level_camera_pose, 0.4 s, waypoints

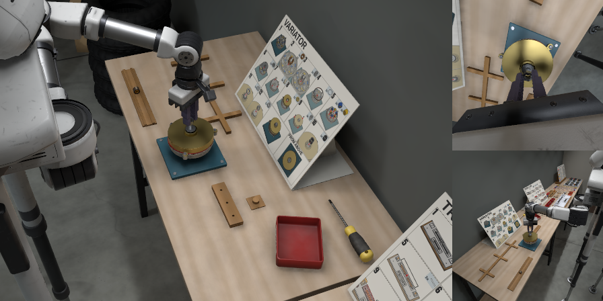R -70 1005 1092, 0 100 0, -60 0 -80, 18. Base. Camera 1982, 2 72 70, 100 -3 0
R482751523500600500440500420018 B500500500

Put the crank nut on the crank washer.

R482755523500600500439500420000
